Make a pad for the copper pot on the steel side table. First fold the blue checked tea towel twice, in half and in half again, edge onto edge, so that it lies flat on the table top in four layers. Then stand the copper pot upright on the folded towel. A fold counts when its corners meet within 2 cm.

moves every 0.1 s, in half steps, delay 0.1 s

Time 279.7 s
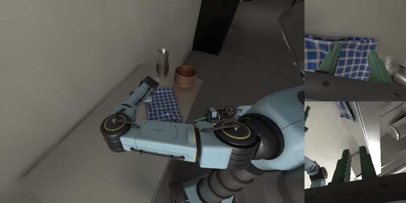C547 R561679370404520483524595478017e686651370 L482656396479585548489449585048e470598299

L493484417503500501500
L492484415504500500508
L492488415505498502500
L494492419503498503507
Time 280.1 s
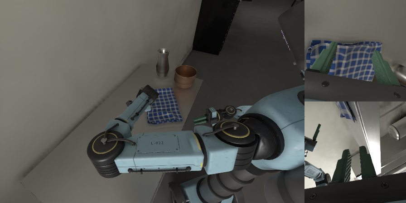C547 R561679370404520483524595478017e686651370 L480652378477583551489446583063e469593280

L495496427503500501500
L494498438503500501507
L495500457
L497502475
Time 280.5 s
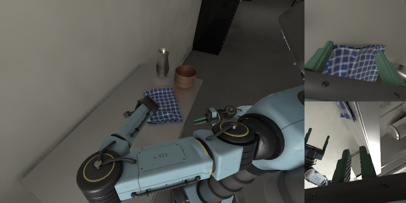C547 R561679370404520483524595478017e686651370 L479651364476582552489444582077e472587266

L498502490
hold
hold
L500500500
L501502502500500500484
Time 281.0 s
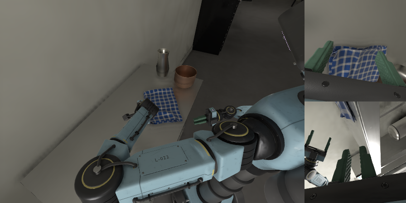C547 R561679370404520483524595478017e686651370 L479652363476582552489445583077e472587265

L507506506497500499500
L514512510493500498468
L524524519488502496500
L532534524483502494480
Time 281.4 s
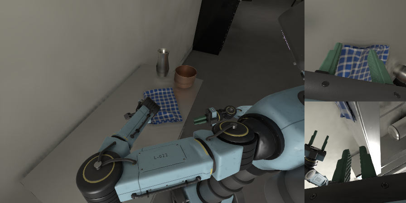C547 R561679370404520483524595478017e686651370 L482655365477585548489449585044e471589270

L537538525480502492500
L536540523481502494483
L533540520483502494500
L530538517483502494493e499518556
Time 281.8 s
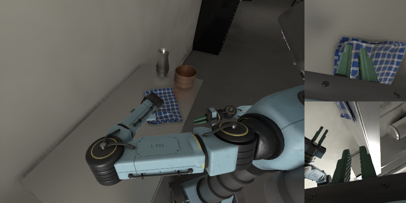C547 R561679370404520483524595478017e686651370 L490663370482592536488462592013e469596284

L524538514485502493500
L520538514485502495500
L516540509485502495500
L516536509487500494500
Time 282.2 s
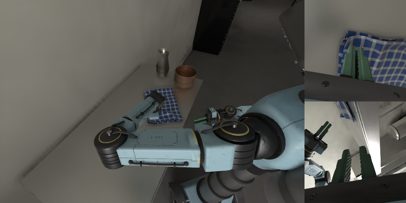C547 R561679370404520483524595478017e686651369 L494672373487596525488473596003e470600294

L514536508488500496500
L509534507490500495500
L506526504492500496500
L503516503
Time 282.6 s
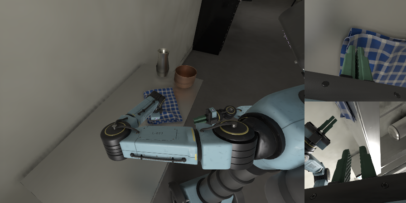C547 R561679370404520483524595478017e686651369 L496679375490598517487481597003e471603300

L503508501497502499500
hold
L500500500500500500500
hold
hold
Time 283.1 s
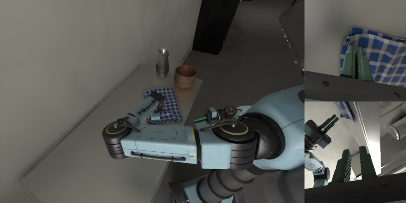C547 R561679370404520483524595478017e686651369 L497680375491598517488482598003e471604301

L498506501
L498510501
L496512501
L494510502
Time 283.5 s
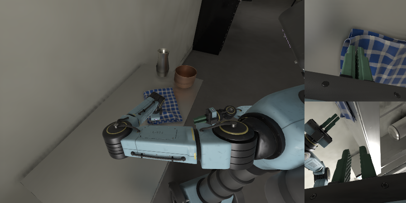C547 R561679370404520483524595478017e686651369 L496681375491598516488482598003e471604301

L494508502
L494508500
L493510498
L493510498
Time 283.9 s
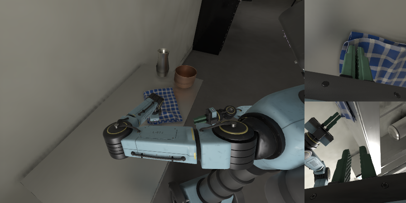C547 R561679370404520483524595478017e686651369 L495683375491598517488482598003e471605301

L493510498
L495510498
L495510498
L496510500
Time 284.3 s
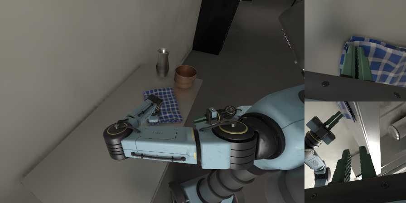C547 R561679370404520483524595478017e686651369 L494686375491598517488482598003e472606301

L498508501
L501508502
L501508502
L500508500
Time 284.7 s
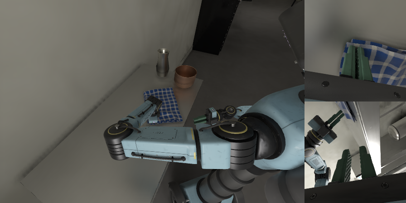C547 R561679370404520483524595478017e686651369 L493687375491598517488482598003e472606301

L500500500
hold
hold
hold
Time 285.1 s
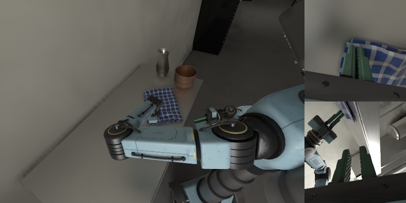C547 R561679370404520483524595478017e686651369 L493687375491598517488482598003e472606301

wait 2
L500498500
L500494500
L500488500
L500482500
L499478498
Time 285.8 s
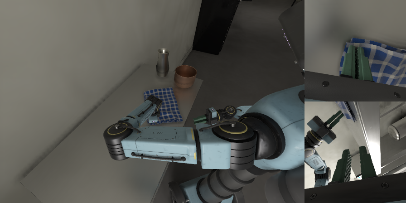C547 R561679370404520483524595478017e686651369 L493685375491598517488482598003e471605300

L496478495
L495476491503498501500
L493476488505498502500
L493478488508500504500
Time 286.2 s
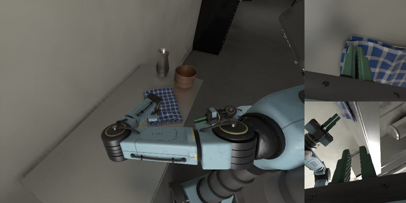C547 R561679370404520483524595478017e686651369 L493680373490598518487481597003e470603297

L497484491
L499492496503500501500
hold
hold
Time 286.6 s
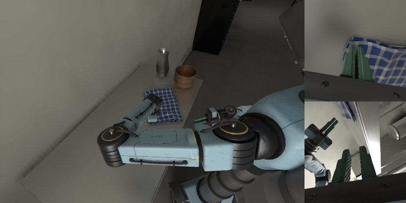C547 R561679370404520483524595478017e686651369 L492677372489597521487477597003e470602294

hold
R501498502 L499496498500500500508
R500498504499498498503 L497492499503500501517
R500494506500496496500 L495484498505500502500
R503492508500494494500 L490478497507500502511
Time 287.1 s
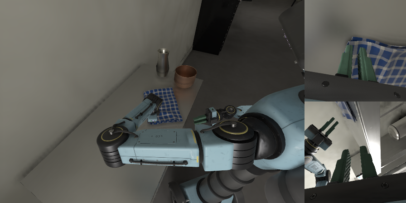C547 R561679371404521482525594478020e685650371 L492676372488597522488476596020e470601293

R506488511502492493500 L490474495510498503500
R507486514501490491504 L488472492510498503509
R509482518500490487500 L488470492510500503500
R508480521501490485500 L485470493512500504509
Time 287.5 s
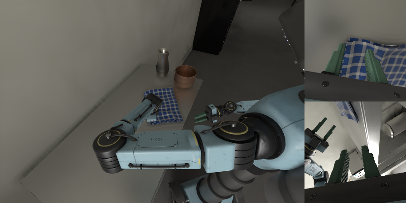C547 R562676373407527476532593480024e685643380 L489670370486595529487469594038e469597287

R507480525503490484500 L484470491512500504500
R508478529502490482504 L486470490512498504509
R510476533504492482500 L486470490512498504500
R509474535503492480500 L486472490512500504509
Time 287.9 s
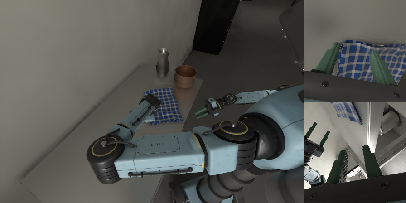C547 R564671379413539471545588484028e684632389 L486663368483591537488460591056e469593280

R509476535503494480500 L483472489512500504500
R511476536505496479504 L481470490512498504510
R514476538506496476500 L481472490512498504500
R513474542506496476500 L481474490512498504509
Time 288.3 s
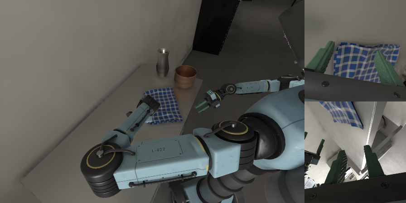C547 R566666387421553469558580489032e682621396 L482657366480587545488452587076e470589272

R509470548506500476500 L484476491510498505500
R508466550506502476504 L486480490508498504509
R511464553508502476500e479440525 L489486493507500502500
R515464558507504474500 L494490496505500502500
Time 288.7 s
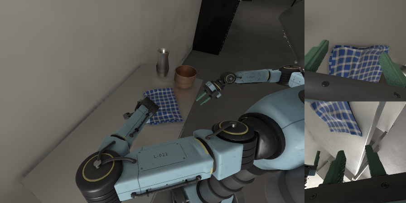C547 R568659397432568472572569493036e678609402 L479652364476583551489445583094e472586266

R513464564508506476500 L497496499
R509466565510508475504
R508472567512510474500
R508478569512510474500
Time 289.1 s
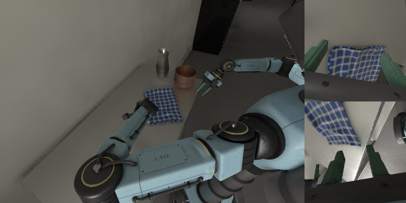C547 R571652411445581480583555493040e673598405 L478651364476582552489444582094e472586266

R513482570513512476500
R515484569513514476503
R513492565514516476500
R509500560515518477500
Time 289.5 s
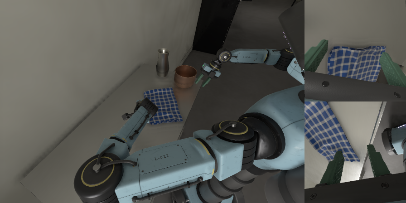C547 R574648426460591492591539489043e665591406 L478651364476582552489444582094e472586266

R509502559516520479500
R511500560518520479504
R512500562518522479500
R509500560518522480500
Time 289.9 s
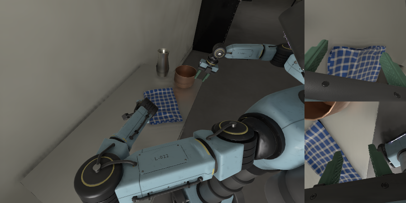C547 R576648439475596508594526479047e657586406 L478651364476582552489444582094e472586266

R509502559519522482500
R507502555520522484504
R508502550519522487500
R507502547517520489500
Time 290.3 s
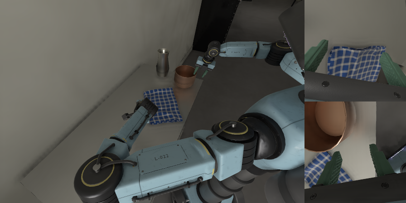C547 R578649452490596524592518466051e648584405 L478651364476582552489444582094e472586266

R503502537514518491500
R501500527510514492504
R501500519509510495500
R500500513
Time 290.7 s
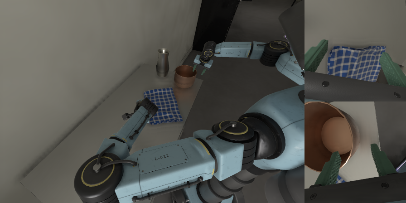C547 R579649459500594534589516456055e642585404 L478651364476582552489444582094e472586266

R502500506502502499500
R500500500
hold
hold
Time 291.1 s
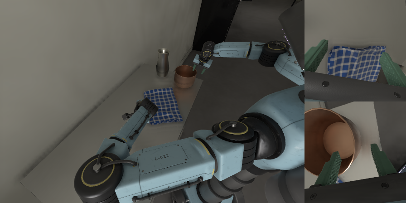C547 R579649460501594535588516455055e641585404 L478651364476582552489444582094e472586266

R499504503
R500508506498502501500
R502514512494502500500
R504516518492502501500
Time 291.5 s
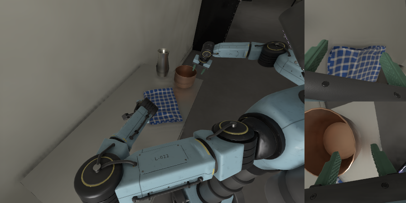C547 R579650461502594534588515454055e640586403 L478651364476582552489444582094e472586266

R505518519494502500500
R502518518494502500500
R502520516494502500500
R501520515494504500500
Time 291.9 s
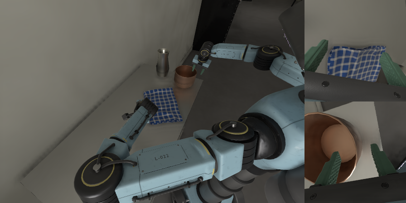C547 R580654465502596529587513452055e634591401 L478651364476582552489444582094e472586266

R502518512494502500500
R503512509496502500500
R502506506
hold
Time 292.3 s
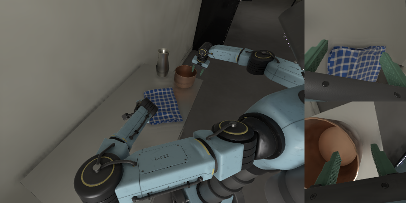C547 R580657468502597524586511450055e626594397 L478651364476582552489444582094e472586266

hold
hold
R500504500 L500504500
R500516500e503514501 L499516498e500518500
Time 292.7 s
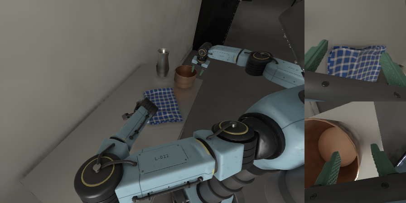C547 R580658468502597525586511450055e626594397 L478652364476582552489444582094e472586266

R500534500e503532501 L500534500e499536498
R500548500e500546500 L500548500e500548500
R499552503e497550499 L500552500e499548503
R500554500e497552497 L500552500e499548503
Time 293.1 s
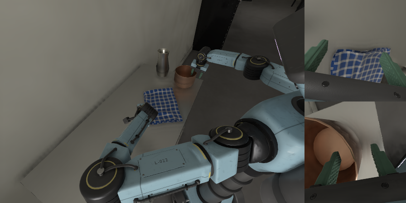C547 R580667468502597525586511450055e626603397 L478661364476582552489444582094e472595266

R500548500e499548498 L502550499e500546500
R500538500e503540503 L500538500e501544497
R500520500e506524504 L500520500e501532497
hold
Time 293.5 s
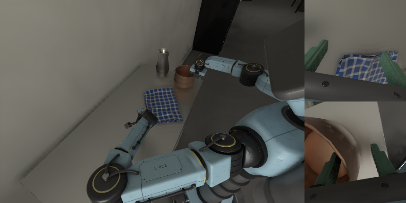C547 R580676468502597525586511450055e627612398 L478669364476582552489444582094e472604265

hold
R500502500
hold
hold
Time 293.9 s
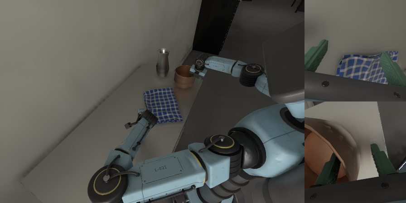C547 R580675468502597525586511450055e626612397 L478669364476582552489444582094e472604265

R500500500500500500478
hold
hold
hold
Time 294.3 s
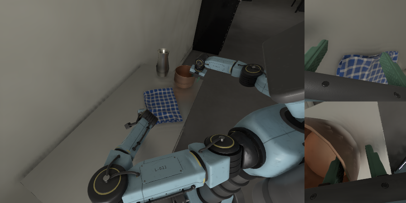C547 R580675468502597525586511450033e626612397 L478669364476582552489444582094e472604265

R500502500500500500484
hold
hold
hold
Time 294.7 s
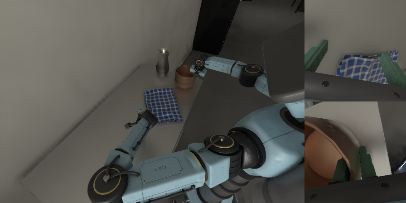C547 R580676468502597525586511450017e626612397 L478669364476582552489444582094e472604265

R500500500500500500492
hold
R497500499501498502497
hold
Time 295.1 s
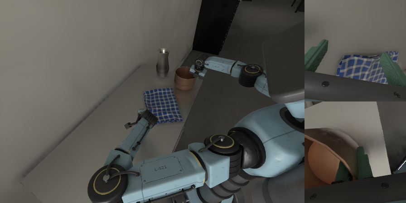C547 R580676467503597524586510450006e626612397 L478669364476582552489444582094e472604265

hold
hold
R500500500500500500500
hold
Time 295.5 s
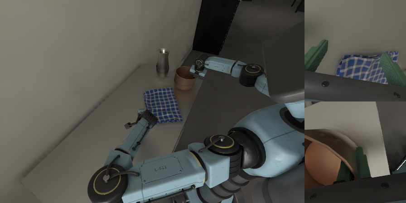C547 R581676467504597524586508450005e626612397 L478669364476582552489444582094e472604265

R498500501501500502503
hold
hold
hold
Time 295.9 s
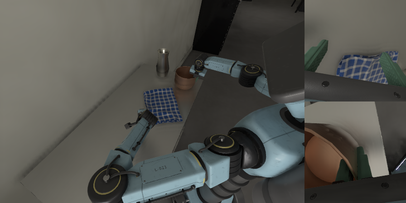C547 R580675467505597524586508450008e625612397 L478669364476582552489444582094e472604265

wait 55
R498502505
hold
R498502505
hold
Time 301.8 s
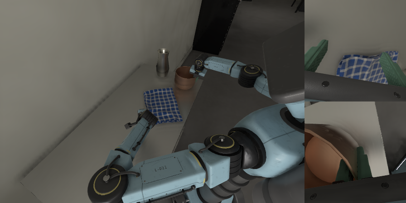C547 R581675467505597524586508450008e624612396 L478669363476582552489444582094e472604265

hold
hold
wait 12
R498502505501500504520
hold
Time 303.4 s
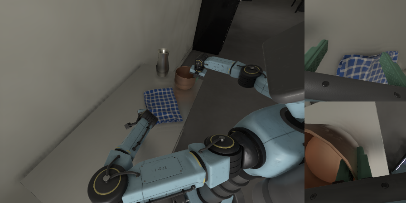C547 R580676467504597524586509450018e625612397 L478669364476582552489444582094e472604265

hold
hold
hold
R500500500
hold
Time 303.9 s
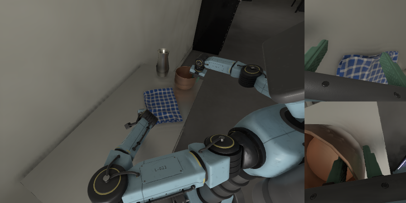C547 R580676468503597524586510450028e626612397 L478669364476582552489444582094e472604265

hold
hold
hold
hold
R501498497
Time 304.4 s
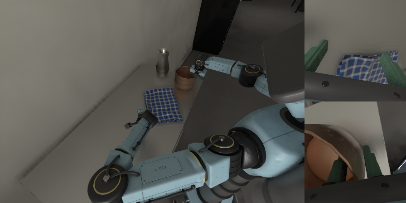C547 R580676468503597524586510450028e626612397 L478669364476582552489444582094e472604265

hold
hold
hold
R496500495499500498500
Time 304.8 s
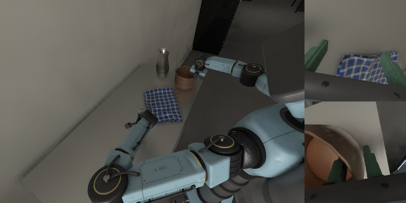C547 R580675467503597524586510450028e627612398 L478669364476582552489444582094e472604265

R497500491
R497500486499500498500
R500500487
R498500488
